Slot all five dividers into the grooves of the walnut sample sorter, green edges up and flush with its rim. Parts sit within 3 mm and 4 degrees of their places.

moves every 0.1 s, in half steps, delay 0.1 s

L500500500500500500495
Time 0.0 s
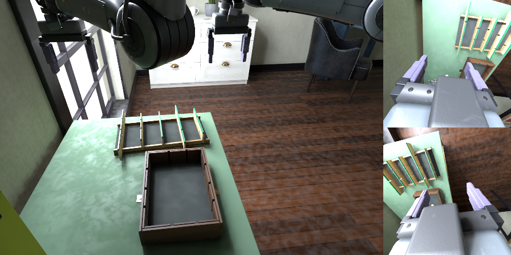C535 R529559428499600500599501510094e595516367 L420558401501600499599499513094e487519343

L507510503
L519524511500498500485
L535544519
L545562526500498500474
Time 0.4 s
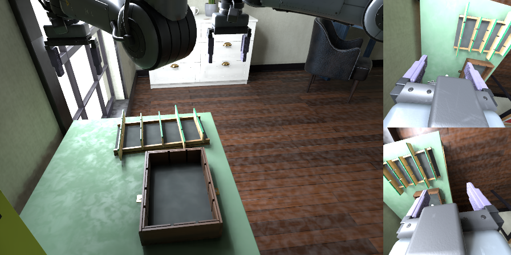C535 R529559428499600500599501510094e595516367 L423562403501600499599499513089e488519343

L553570529500496500500
L554570530500496500490
L554570530
L553570529502498501490
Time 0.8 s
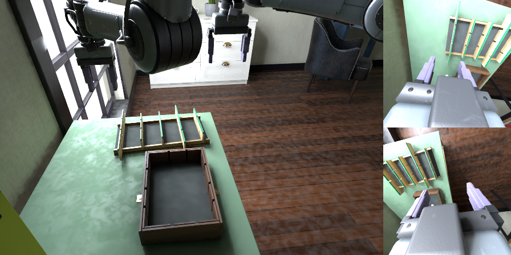C535 R529559428499600500599501510094e595516367 L435578409501600499599499516058e490520339

L553570529502496501500
L554570530500496500492
L551564528
L545558526503498499496
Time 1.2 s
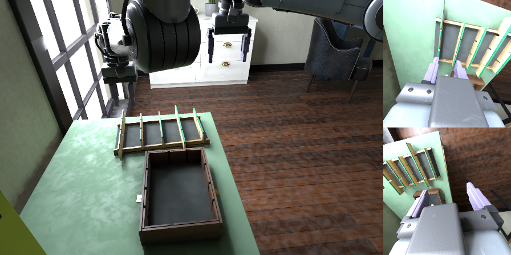C535 R529559428499600500599501510094e595516367 L447594416501600499598499518040e490520339

L537546520503498499500
L528532515500498500500
L515518509
hold
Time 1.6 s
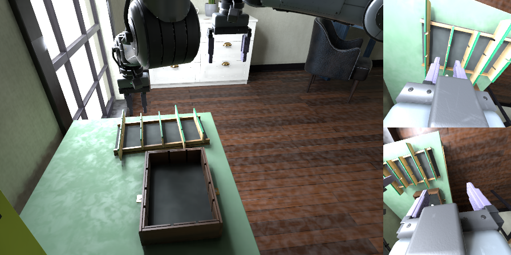C535 R529559428499600500599501510094e595516367 L454603420501600499598499519036e490520342

hold
hold
L500504500500500500496
L500518500
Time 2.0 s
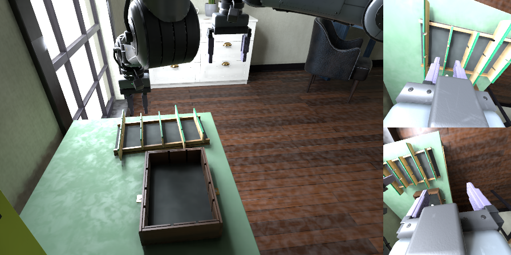C535 R529559428499600500599501510094e595516367 L454603420501600499598499519036e490520343

L500534500500500500492
L500544500
L499548502500500500492
L499550502
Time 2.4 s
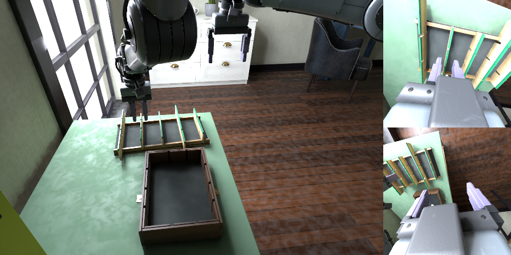C535 R529559428499600500599501510094e595516367 L454611420501600499598499519023e489519345

L499546502502500501497
L498540499
L498530499
L500516500
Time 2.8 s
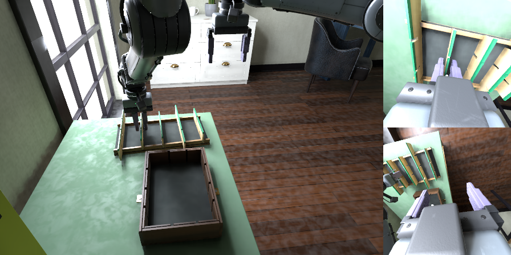C535 R529559428499600500599501510094e595516367 L454621420501600499598499519019e487518351

hold
hold
L500500500500500500480
hold
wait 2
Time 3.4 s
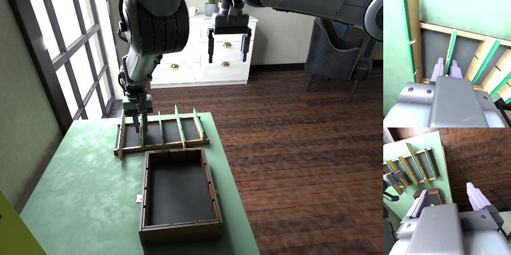C535 R529559428499600500599501510094e595516367 L454622420501600500598499519019e486518352

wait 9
L500500500500500500514
L500500500500500500506
hold
hold
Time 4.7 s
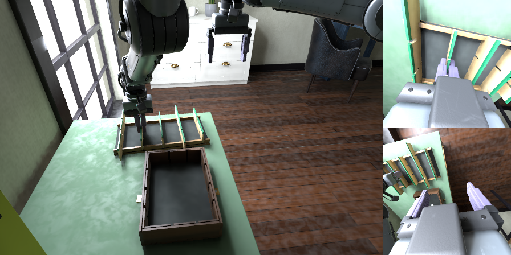C535 R529559428499600500599501510094e595516367 L454622420501600500598499519008e486518352

hold
hold
L500496500
L500488500
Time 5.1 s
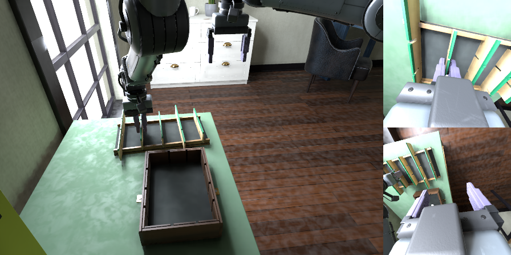C535 R529559428499600500599501510094e595516367 L454622420501600500598499519014e486518352

L501488498
L500494500
hold
L500500500500500500485
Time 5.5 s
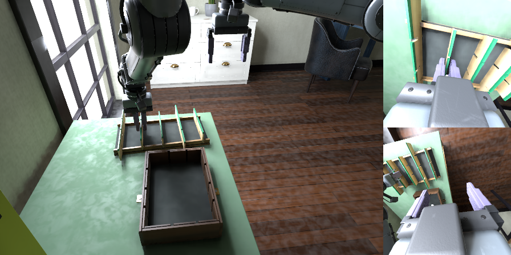C535 R529559428499600500599501510094e595516367 L454620420501600500598499519014e487518350

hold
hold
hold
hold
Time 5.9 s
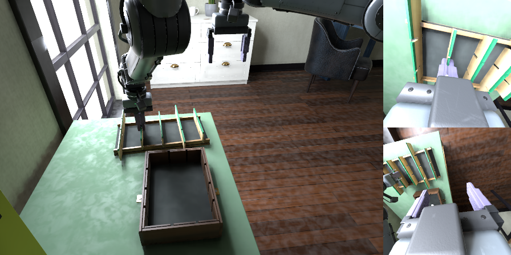C535 R529559428499600500599501510094e595516367 L454620420501600500598499519004e487518350

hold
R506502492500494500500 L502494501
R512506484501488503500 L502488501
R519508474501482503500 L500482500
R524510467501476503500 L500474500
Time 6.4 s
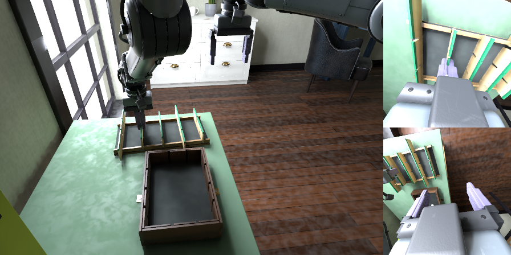C535 R530559425498600500599502517094e597516365 L454619420501600500598499519005e487518350

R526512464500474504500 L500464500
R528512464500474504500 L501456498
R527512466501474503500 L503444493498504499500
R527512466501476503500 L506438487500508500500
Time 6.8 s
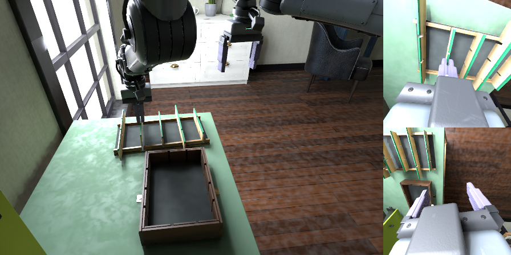C535 R536562417495600500593505536094e603519356 L454610420501600500598499519004e489519345

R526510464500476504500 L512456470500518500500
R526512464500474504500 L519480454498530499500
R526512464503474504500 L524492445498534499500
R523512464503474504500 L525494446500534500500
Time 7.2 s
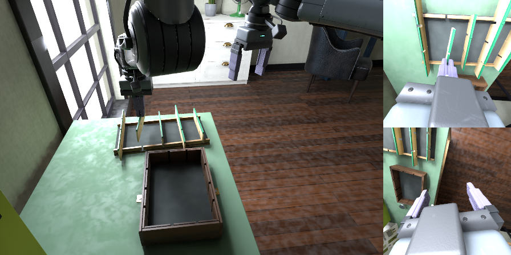C535 R541564410492600500584507554094e609520346 L457601412501600499600499502004e492520335

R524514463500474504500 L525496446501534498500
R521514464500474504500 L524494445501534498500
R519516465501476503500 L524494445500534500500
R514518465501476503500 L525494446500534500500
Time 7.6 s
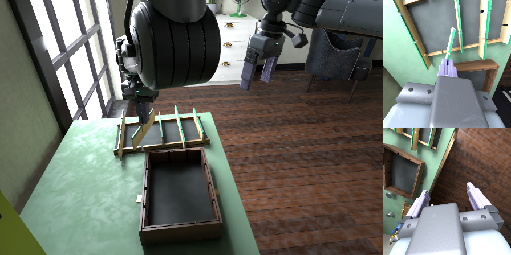C535 R546567401489599499571509570094e615519337 L463600400501600499597499476004e496519322

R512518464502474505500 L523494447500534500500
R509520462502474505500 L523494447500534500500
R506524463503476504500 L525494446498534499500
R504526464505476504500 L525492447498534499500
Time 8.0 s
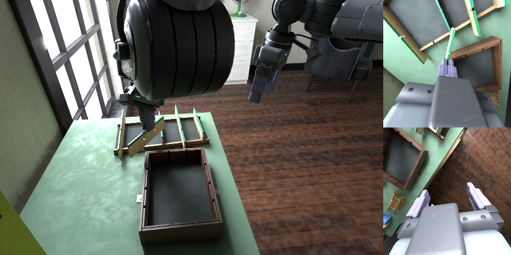C535 R547572393486599498556510582094e620518330 L468598388500600499587499451004e497516309

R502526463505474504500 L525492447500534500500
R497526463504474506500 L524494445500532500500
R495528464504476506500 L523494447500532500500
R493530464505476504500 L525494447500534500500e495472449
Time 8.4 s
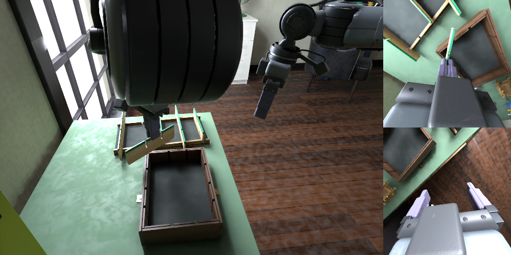C535 R547578385482598498538508592094e628517329 L473597376500600499571499430004e497511297

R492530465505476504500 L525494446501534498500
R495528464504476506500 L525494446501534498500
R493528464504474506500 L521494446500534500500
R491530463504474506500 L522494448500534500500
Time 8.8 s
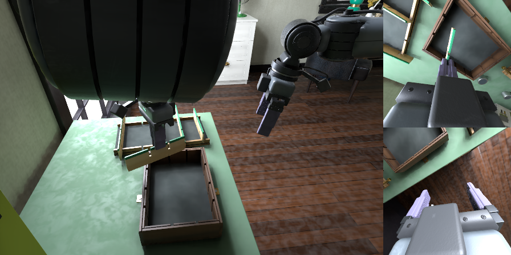C535 R545584376479598498519506598094e635516334 L479595365500600499550499413004e494504285

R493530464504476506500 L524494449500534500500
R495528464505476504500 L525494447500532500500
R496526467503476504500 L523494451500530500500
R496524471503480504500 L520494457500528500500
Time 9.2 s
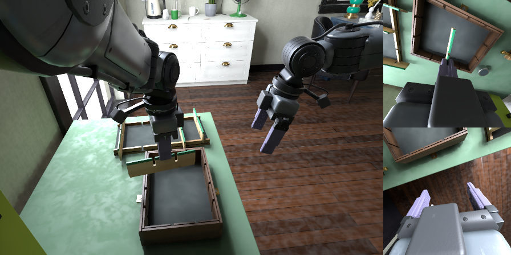C535 R543591368476597497500503600094e641516341 L484594353499600499527499404004e481495276

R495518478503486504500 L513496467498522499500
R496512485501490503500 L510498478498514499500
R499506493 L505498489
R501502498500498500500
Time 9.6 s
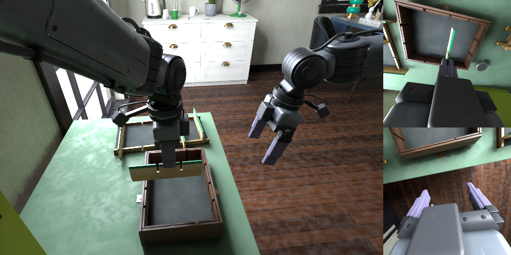C535 R542594363475597496490502599094e642516344 L487593347499600498512498401004e472489273

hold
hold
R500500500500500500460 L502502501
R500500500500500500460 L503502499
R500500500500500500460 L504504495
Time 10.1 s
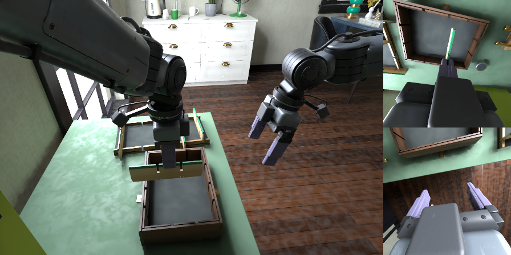C535 R542594363475597496489501599094e642516344 L487593347499600498512498401004e472489273

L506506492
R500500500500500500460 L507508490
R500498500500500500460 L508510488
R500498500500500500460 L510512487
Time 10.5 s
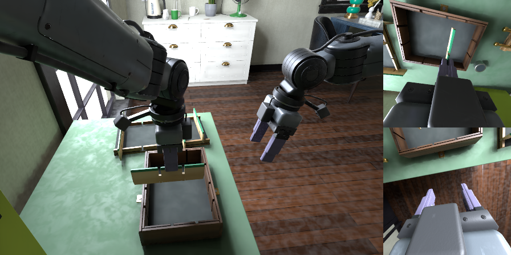C535 R542594363475597496489501599060e642516344 L488595345499600498512498401004e470489273

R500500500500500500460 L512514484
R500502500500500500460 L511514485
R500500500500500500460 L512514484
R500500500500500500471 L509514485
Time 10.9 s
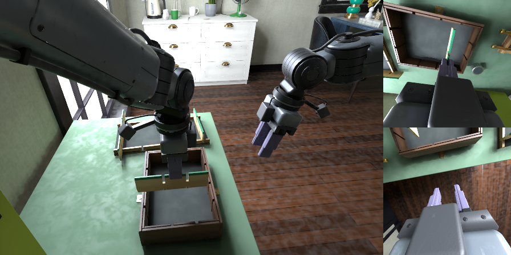C535 R542594363475597496489501599029e642516344 L491598342499600498512498401004e469488273

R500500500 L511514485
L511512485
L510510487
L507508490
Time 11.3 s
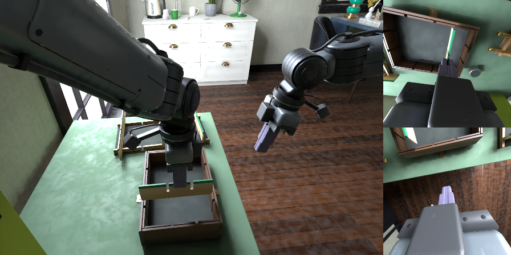C535 R542594363475597496489501599000e642516344 L493601339499600498512498401004e468488273

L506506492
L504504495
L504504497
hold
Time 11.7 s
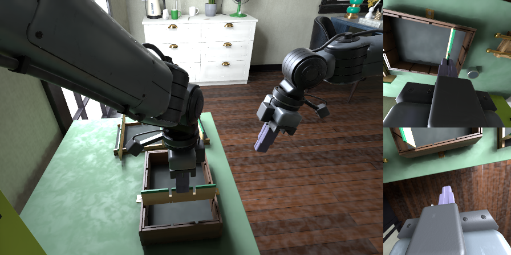C535 R542594363475597496489501599000e642516344 L495602337499600498512498401004e468488273

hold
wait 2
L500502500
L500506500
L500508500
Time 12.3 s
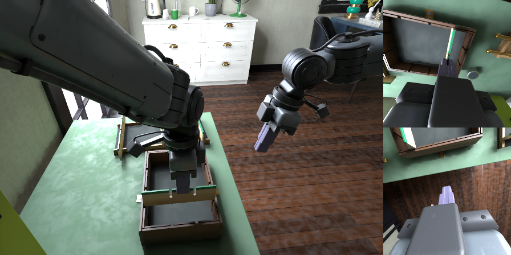C535 R542594363475597496489501599000e642516344 L495603337499600498512498401004e468488273

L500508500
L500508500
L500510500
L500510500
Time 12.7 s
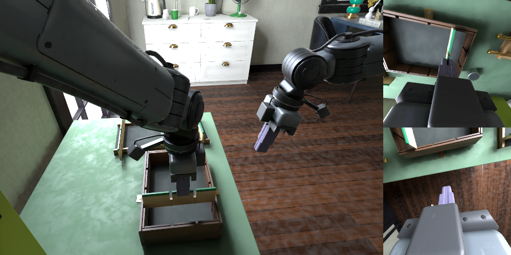C535 R542594363475597496489501599000e642516344 L495605337499600498512498401004e468489274

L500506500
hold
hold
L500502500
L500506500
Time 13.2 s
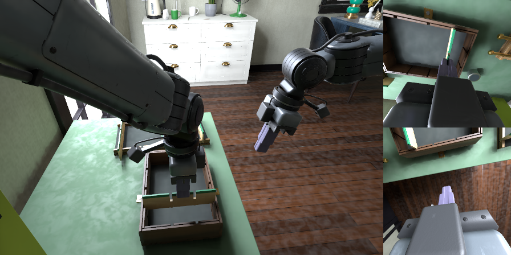C535 R542594363475597496489501599000e642516344 L495606337499600498512498401004e469490274

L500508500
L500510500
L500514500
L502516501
